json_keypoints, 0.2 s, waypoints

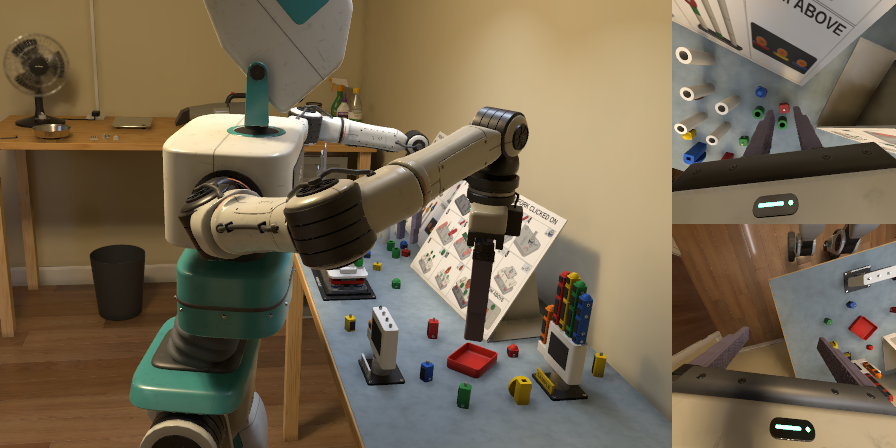R 430 -281 1117, 0 0 -100, 19 98 0, 128. L 398 617 906, 0 -1 -100, 73 -68 0, 36. Base. Camera 242 -1217 1553, -2 95 -32, 100 4 5
{"right": {"points": [429.9, -280.5, 1237.0, 415.8, -353.2, 1117.0, 443.9, -207.9, 1117.0]}, "left": {"points": [398.8, 618.0, 1025.7, 418.8, 598.4, 905.7, 378.2, 636.4, 905.7]}, "base": [0.0, 0.0, 0.000]}

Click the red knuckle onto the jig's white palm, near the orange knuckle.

{"right": {"points": [430.0, -280.8, 1236.9, 415.8, -353.4, 1116.9, 444.0, -208.1, 1116.9]}, "left": {"points": [398.8, 617.6, 1008.7, 419.1, 598.0, 888.8, 378.5, 636.0, 888.6]}, "base": [-0.1, 0.0, 0.000]}
